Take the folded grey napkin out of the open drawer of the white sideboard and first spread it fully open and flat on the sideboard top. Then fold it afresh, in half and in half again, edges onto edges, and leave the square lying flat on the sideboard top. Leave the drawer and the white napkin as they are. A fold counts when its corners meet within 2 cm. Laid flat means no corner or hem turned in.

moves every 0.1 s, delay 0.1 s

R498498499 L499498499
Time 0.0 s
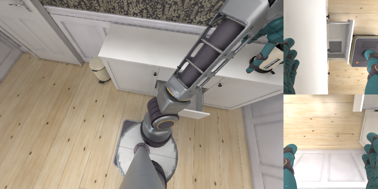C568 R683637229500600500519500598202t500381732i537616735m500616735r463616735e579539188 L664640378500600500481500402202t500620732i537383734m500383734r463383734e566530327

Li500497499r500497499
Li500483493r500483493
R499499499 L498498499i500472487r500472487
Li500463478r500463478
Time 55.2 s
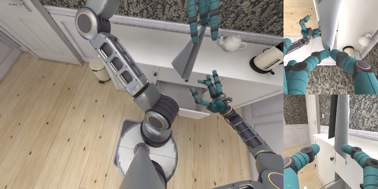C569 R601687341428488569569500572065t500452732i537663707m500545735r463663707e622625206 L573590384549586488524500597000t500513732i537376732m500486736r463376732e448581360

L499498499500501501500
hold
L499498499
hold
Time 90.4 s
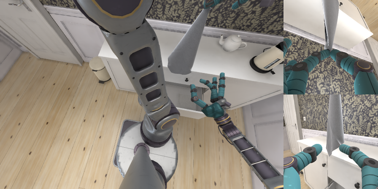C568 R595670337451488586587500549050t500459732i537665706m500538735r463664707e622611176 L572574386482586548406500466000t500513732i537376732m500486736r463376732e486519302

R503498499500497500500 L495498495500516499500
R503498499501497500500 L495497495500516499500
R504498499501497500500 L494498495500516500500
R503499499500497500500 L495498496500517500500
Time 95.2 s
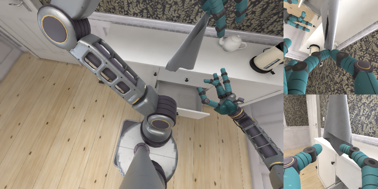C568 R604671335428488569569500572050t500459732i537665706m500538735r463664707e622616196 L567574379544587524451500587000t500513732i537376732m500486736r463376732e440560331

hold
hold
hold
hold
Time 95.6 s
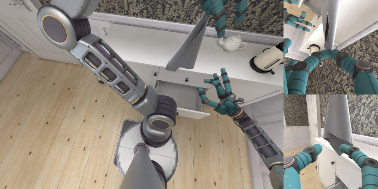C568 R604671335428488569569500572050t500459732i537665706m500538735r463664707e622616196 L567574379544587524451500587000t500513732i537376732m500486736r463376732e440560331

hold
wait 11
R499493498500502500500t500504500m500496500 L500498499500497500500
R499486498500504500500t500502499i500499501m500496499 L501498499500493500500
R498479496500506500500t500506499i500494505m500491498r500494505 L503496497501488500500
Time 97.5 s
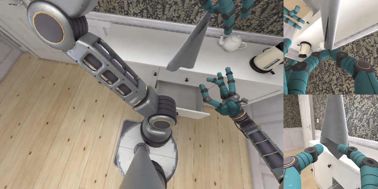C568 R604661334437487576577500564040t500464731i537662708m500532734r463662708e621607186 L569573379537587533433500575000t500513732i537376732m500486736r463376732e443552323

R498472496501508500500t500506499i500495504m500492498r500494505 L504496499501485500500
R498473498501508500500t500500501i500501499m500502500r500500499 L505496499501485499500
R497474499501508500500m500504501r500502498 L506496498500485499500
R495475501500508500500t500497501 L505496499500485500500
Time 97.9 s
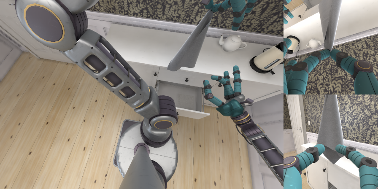C568 R604650334448486584585500553031t500467731i537661710m500527733r463659711e618597175 L571572380528587541418500557000t500513732i537376732m500486736r463376732e450543315

R494475503500508500500i500501499 L505496499500485500500
R493476505501508500500 L506496499501486500500
R491476507502507500500 L506496499501486500500
R490476509502507501500 L507497500501485500500
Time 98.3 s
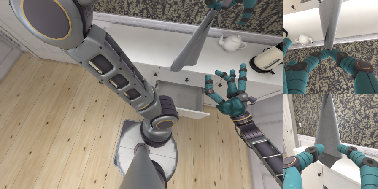C568 R603640336458486590591500542039t500465732i537664707m500532734r463664707e615591167 L574571380518587546407500536000t500513732i537376732m500486736r463376732e458534309

R490478511501508501500 L507497500500485499500
R489479513501508500500 L507496500500485499500
R488478513501508500500 L507496500500485500500
R488478513501508501500e500502496 L508496499500486500500
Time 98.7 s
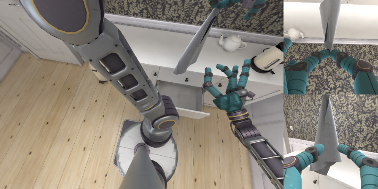C568 R600631341469484594595500531040t500464732i537664707m500532734r463664707e614590163 L577570380507587549401500513000t500513732i537376732m500486736r463376732e469527305

R488479512501508501500e500501498 L507496499500486500500
R489482510501507500500e501502501 L505497500501488500500
R491485508501506500500 L504497500501490500500
R494489505501504500500 L502497499500493500500
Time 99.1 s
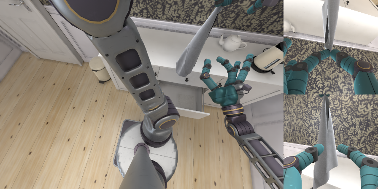C568 R595623347480484597598500520040t500464732i537664707m500532734r463664707e614589162 L580569381496587550400500492000t500513732i537376732m500486736r463376732e481521304

R495492503501502500500 L501497499500496500500
hold
hold
hold
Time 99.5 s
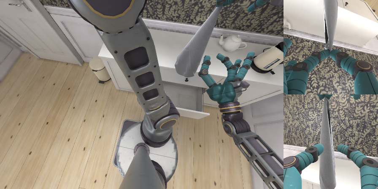C568 R594620349484483597599500516040t500464732i537664707m500532734r463664707e614588163 L581569381492587549401500484000t500513732i537376732m500486736r463376732e485520304

hold
hold
L498499499500499500500
hold
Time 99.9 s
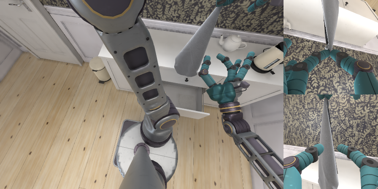C568 R594620349484483597599500516040t500464732i537664707m500532734r463664707e614589163 L581569381492587549401500484000t500513732i537376732m500486736r463376732e485520304

L499498499
hold
hold
hold
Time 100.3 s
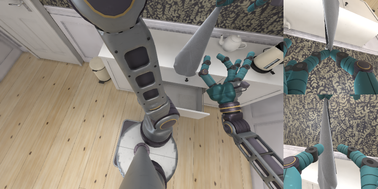C568 R594620349484483597599500516040t500464732i537664707m500532734r463664707e614589163 L581569381492587549401500484000t500513732i537376732m500486736r463376732e485520304

hold
hold
hold
hold
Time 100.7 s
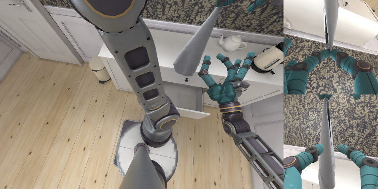C568 R594620349484483597599500516040t500464732i537664707m500532734r463664707e614589163 L581569381492587549401500484000t500513732i537376732m500486736r463376732e486520304

hold
hold
hold
hold
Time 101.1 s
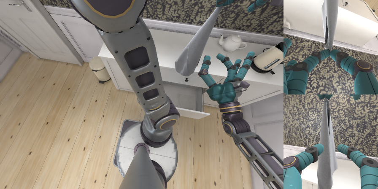C568 R594620349484483597599500516040t500464732i537664707m500532734r463664707e614589163 L581569381492587549401500484000t500513732i537376732m500486736r463376732e486520304

hold
hold
hold
hold
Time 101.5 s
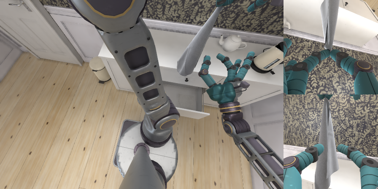C568 R594620349484483597599500516040t500464732i537664707m500532734r463664707e614589163 L581569381492587549401500484000t500513732i537376732m500486736r463376732e486520304

hold
hold
hold
hold
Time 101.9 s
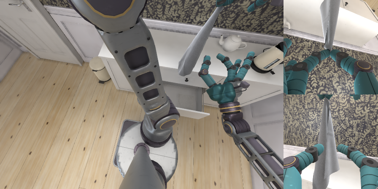C568 R594620349484483597599500516040t500464732i537664707m500532734r463664707e614589163 L581569381492587549401500484000t500513732i537376732m500486736r463376732e486520304

hold
hold
hold
hold
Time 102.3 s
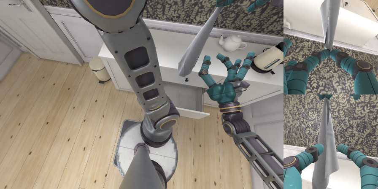C568 R594620349484483597599500516040t500464732i537664707m500532734r463664707e614589163 L581569381492587549401500484000t500513732i537376732m500486736r463376732e486520304

hold
hold
hold
hold
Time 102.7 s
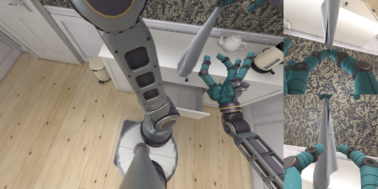C568 R594620349484483597599500516040t500464732i537664707m500532734r463664707e614589163 L581569381492587549401500484000t500513732i537376732m500486736r463376732e486520304

hold
hold
hold
hold
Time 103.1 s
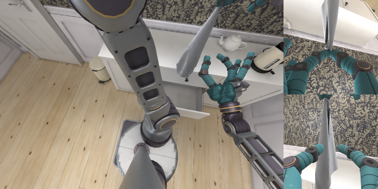C568 R594620349484483597599500516040t500464732i537664707m500532734r463664707e614589163 L581569381492587549401500484000t500513732i537376732m500486736r463376732e486520304

hold
hold
hold
hold
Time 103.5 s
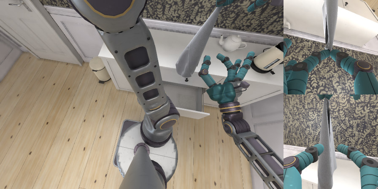C568 R594620349484483597599500516040t500464732i537664707m500532734r463664707e614589163 L581569381492587549401500484000t500513732i537376732m500486736r463376732e486520304

hold
hold
hold
hold
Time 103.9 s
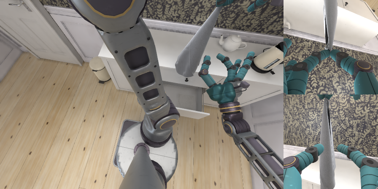C568 R594620349484483597599500516040t500464732i537664707m500532734r463664707e614589163 L581569381492587549401500484000t500513732i537376732m500486736r463376732e486520304

hold
hold
hold
hold
